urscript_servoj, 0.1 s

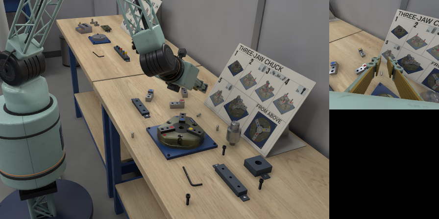R joints 50 30 125 81 55 32, 658 -319 142, 70 42 -57, 51 -86 0, 25. Torso joints 28. Base. Camera 53 -1352 717, 35 79 -50, 92 -39 3
servoj([0.8688, 0.5155, 2.1747, 1.4111, 0.9619, 0.5520])
rq_move(218)
set_torso([0.028])
set_base([0.000, 0.000, 0.0000])

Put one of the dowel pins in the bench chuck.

servoj([0.8676, 0.5965, 2.1949, 1.4794, 0.9465, 0.4306])
